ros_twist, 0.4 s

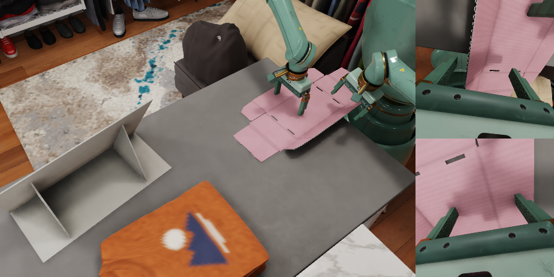R 481 -125 15, 0 0 -100, -2 -100 0, 110. L 368 16 54, 2 -29 -96, 4 -96 29, 100. Base. Camera 1216 447 925, -36 -51 -78, -82 57 0

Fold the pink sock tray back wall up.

right_twist: {linear: {x: -0.022, y: -0.012, z: 0.031}, angular: {x: -0.01, y: 0.26, z: 0.07}}
right_gripper: {position: 0.110}
left_twist: {linear: {x: -0.001, y: -0.002, z: 0.018}, angular: {x: -0.29, y: -0.02, z: 0.00}}
left_gripper: {position: 0.095}
cmd_vel: {linear: {x: 0.000, y: 0.000}, angular: {z: 0.000}}
